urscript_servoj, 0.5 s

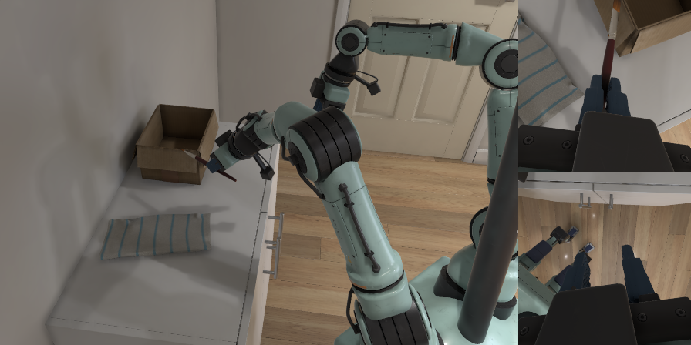R joints -8 14 21 88 -18 71 -28, 374 -57 251, 10 23 -97, 85 -53 -4, 40. L joints -32 21 -21 103 -68 29 75, 499 156 150, 63 15 -77, 23 -97 0, 9. Torso joints 280. Camera -255 629 877, 59 -48 -64, -61 -79 3
servoj([-0.1404, 0.2443, 0.3746, 1.5311, -0.3197, 1.2369, -0.4818]) # right
rq_move(146) # right
servoj([-0.5591, 0.3719, -0.3593, 1.8064, -1.1816, 0.4979, 1.3076]) # left
rq_move(231) # left
set_torso([0.280])

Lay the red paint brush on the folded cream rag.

servoj([-0.5427, 0.4453, -0.5269, 1.8327, -1.2776, 0.5795, 1.7378]) # left
rq_move(255) # left
